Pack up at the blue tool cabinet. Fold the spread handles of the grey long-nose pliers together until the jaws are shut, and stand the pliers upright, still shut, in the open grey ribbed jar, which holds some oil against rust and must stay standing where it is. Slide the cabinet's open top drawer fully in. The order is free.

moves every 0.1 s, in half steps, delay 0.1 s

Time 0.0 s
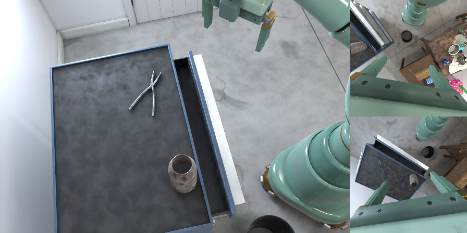C563 R522631359501600501583499444110e581610335 L602632285500600500583500444110e669601287

hold
R500504500 L500504500
R500518500e497520495 L500520500e499516498
R499536498e496538493 L499536498e500532496
R498550497e495548489 L499548498e501542490
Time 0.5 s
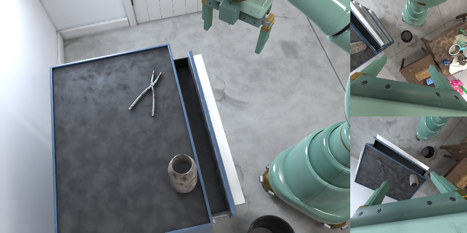C563 R522634359501600501583499444110e581612335 L602635285500600500583500444110e669603286

R499550498e494550487 L499550498e503542486
R503546501e494548487 L503546501e501540487
R504542502e496544490 L504542502e503538489
R502536503e496538493 L502538503e500538493
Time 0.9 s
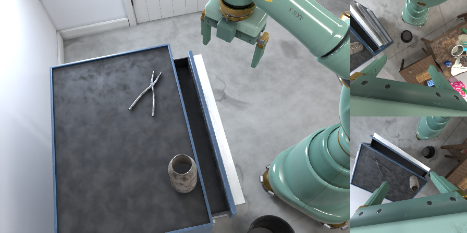C563 R522646358501600501583499444110e579625331 L601647284500600499583500444110e670614283

R502526503e497528499 L502526503e497534499
hold
R502500503
hold
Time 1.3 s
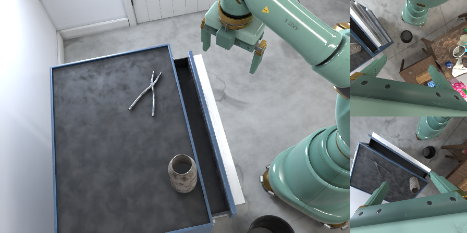C563 R522649358501600500583499445110e579629332 L601650284500600499583500444110e670619283

hold
hold
R504520502500500500492 L500500500
R509544511499500503475e505526478
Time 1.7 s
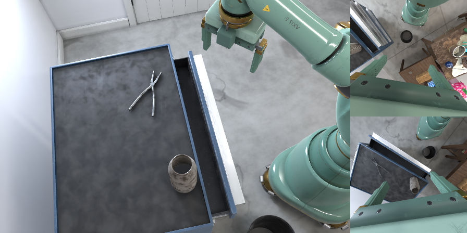C563 R522650359501600501583499444110e579629332 L602650284500600500583500444110e670618283

R514568515
R520584516499500503482
R521594518499500503500
R523598521499500503483
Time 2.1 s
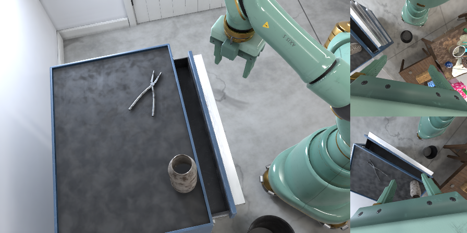C563 R525666362499600500583501444067e580639324 L602650285500600500583500444110e670618283

R524600523502500503500
R523600521502500503484
R522598519499500503500
R521598518499500503486
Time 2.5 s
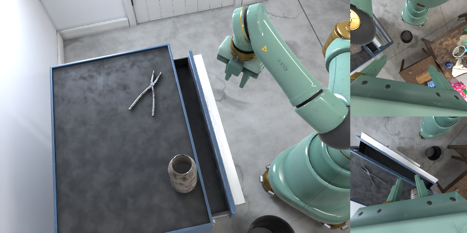C563 R530689367496600500583503445034e578657317 L602650285500600500583500444110e670619283

R518598514
R517596513501500502490
R512596511
R507596512498500501491
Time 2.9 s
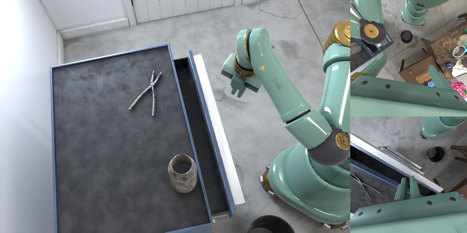C563 R534711370494600500583505445009e577676315 L602650285500600500583500444110e670619283

R503596512
R501594509499500503500
R500594504
R502594499
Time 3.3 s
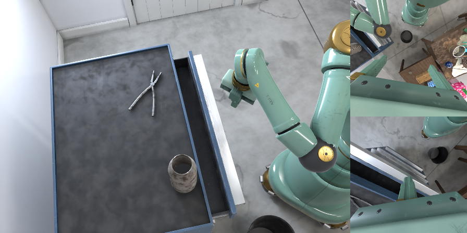C563 R534732372493600499583505445000e579697317 L602650285500600500583500444110e670619283

R501594497
R497590499
R488580500
R476564496
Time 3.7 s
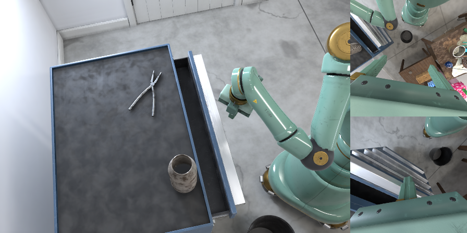C563 R534753372493600499583505445000e587720325 L602650285500600500583500444110e670619283

R458536493
R444510490
R434496485
R426494483
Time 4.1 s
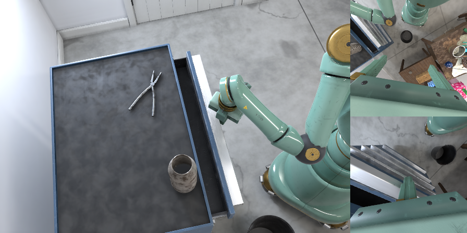C563 R525759370493600499583505445000e586729332 L602650285500600500583500444110e670619283

R431496484
R445498487
R461498491
R475498494
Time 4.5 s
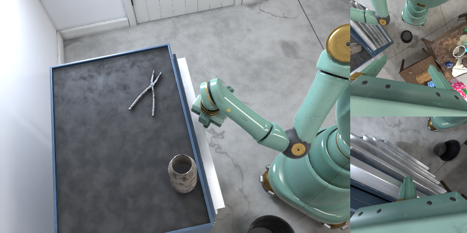C563 R511759367493600499583505445000e576729337 L602650285500600499583500444110e670619283

R486498497
hold
hold
hold
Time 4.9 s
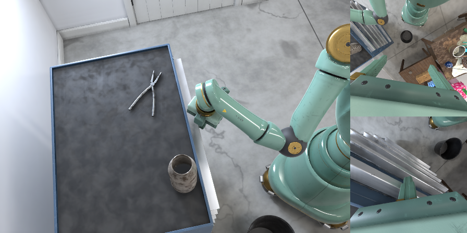C563 R508759367493600499583505445000e574729338 L602650285500600500583500444110e670619283

hold
R511486503
R520466506500500500514
R519438504500500500509
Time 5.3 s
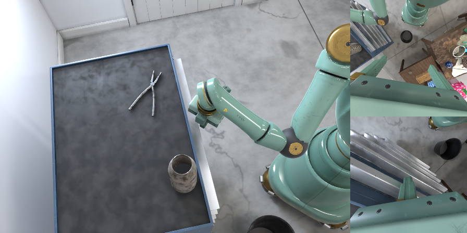C563 R510756367492600499583506445014e574726335 L602650285500600500583500444110e670619283

R514414503500498500519
R507402500497494499500
R497402499496490498540
R468418506496488498540
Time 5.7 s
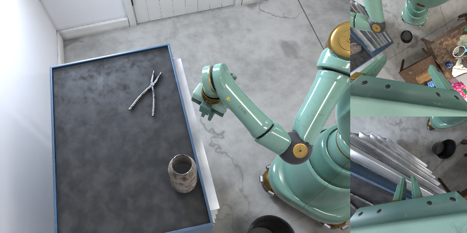C563 R512739367492600497585505447014e570712327 L602650285500600500583500444110e670619283

R435440510496490500540
R413466512496490500540
R404486513496490500540e433476551
R403496514496490500540e435474555
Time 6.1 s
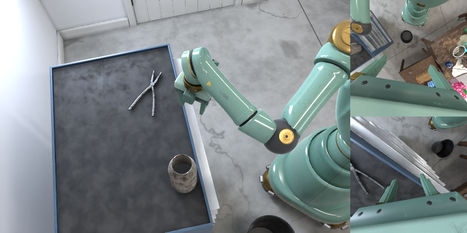C563 R497728369494600493589502454073e557696329 L602650285500600500583500444110e670619283

R403498514494490501522e436480564
R403500514495490503500
R404502513495490503500
R407508514495490503500
